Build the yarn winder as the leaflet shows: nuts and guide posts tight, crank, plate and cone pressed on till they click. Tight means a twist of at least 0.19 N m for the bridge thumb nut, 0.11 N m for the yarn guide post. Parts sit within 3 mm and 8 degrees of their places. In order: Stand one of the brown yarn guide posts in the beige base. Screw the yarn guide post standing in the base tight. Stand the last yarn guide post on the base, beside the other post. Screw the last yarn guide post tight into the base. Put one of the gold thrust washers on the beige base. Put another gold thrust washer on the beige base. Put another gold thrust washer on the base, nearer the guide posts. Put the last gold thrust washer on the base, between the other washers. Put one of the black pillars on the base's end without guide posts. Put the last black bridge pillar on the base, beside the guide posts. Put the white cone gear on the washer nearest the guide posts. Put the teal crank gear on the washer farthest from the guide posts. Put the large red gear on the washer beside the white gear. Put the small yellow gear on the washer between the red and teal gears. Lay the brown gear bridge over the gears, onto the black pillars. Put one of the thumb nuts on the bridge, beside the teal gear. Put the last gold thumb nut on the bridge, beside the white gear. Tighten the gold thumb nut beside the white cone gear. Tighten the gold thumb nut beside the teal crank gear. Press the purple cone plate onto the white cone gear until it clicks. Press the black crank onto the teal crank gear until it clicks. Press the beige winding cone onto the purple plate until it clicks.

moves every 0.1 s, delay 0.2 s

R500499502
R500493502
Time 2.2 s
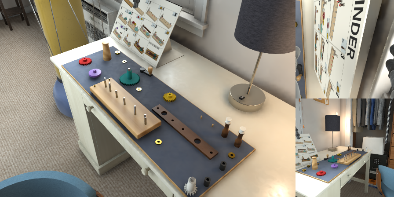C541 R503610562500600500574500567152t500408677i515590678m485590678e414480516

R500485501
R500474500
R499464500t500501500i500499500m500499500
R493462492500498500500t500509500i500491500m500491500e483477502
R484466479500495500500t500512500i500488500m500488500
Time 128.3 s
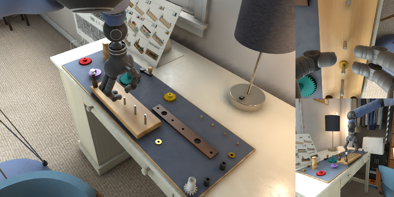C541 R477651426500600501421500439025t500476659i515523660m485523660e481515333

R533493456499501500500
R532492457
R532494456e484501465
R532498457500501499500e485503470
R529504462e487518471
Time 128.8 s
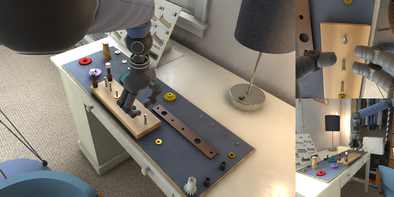C541 R498648399499600501421500439025t500476659i515523660m485523660e470516305

R525512467e491524478
R516517477
R508517490
R501511498
hold
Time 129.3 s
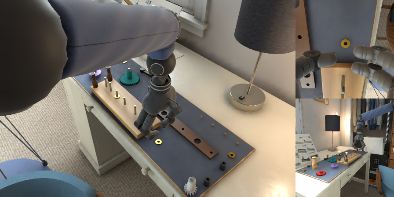C541 R509654385499600501420500440025t500475659i515523660m485523660e466522296

R499498500
R499498500
R499500500
R498508501
R498517501e503515503
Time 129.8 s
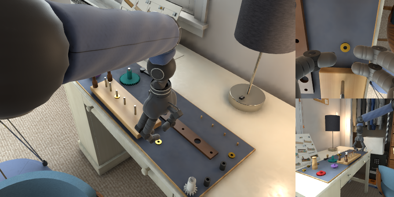C541 R509656384500600501420500440025t500475659i515523660m485523660e466523296

R498522501e503523502
R498522500e502521500
R498516499
R498509500
R499504501
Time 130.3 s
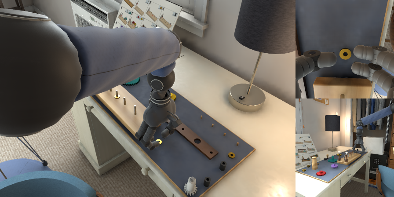C541 R509667384500600501420500440025t500475659i515523660m485523660e468531297

R499502501
hold
hold
Rt500505500i500496500m500496500
Rt500506500i500495500m500495500
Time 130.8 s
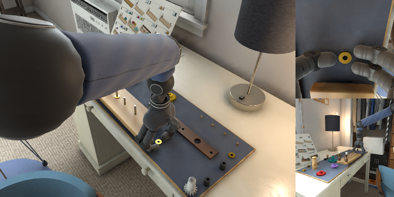C541 R509669384500600501420500440025t500475659i515523660m485523660e468532297

Ri500495500m500495500
Rt500504500i500495500m500495500
Ri500495500m500495500
Rt500503500i500495500m500495500
Rt500503500i500496500
